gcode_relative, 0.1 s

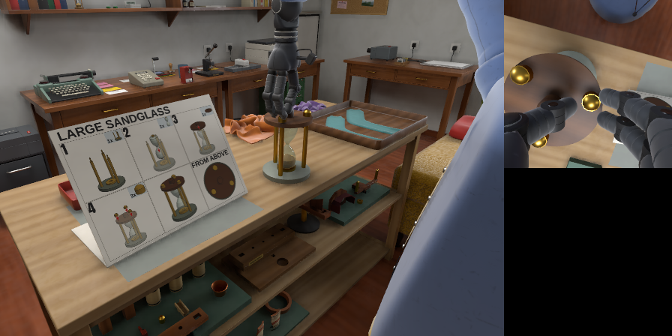R 612 -137 227, 0 0 -100, -16 99 0, 25, tips 0 -25 176, 15 22 178, -15 23 178. Base. Camera 24 578 493, 63 -64 -44, -71 -70 -1

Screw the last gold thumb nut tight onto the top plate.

G91 G1 X0.8 Y0.3 Z0.1 A0.0 B0.0 C10.5 S24.4
